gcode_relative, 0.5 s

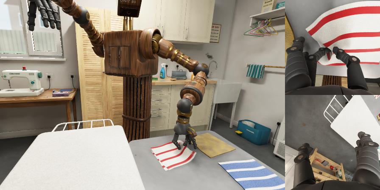R 678 16 1334, 0 0 -100, 0 100 0, 126, tips 0 -75 145, 23 74 147, 0 74 147, -23 74 147. L 317 532 762, -1 0 -100, 73 -68 -1, 0, tips 0 8 144, 23 -78 145, 0 -9 146, -23 -77 145. Camera 1037 669 1220, -86 -45 -24, -47 88 3

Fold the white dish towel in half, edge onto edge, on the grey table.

T1 G91 G1 X-0.4 Y-0.8 Z-0.7
T2 G91 G1 X-0.1 Y0.1 Z-0.8
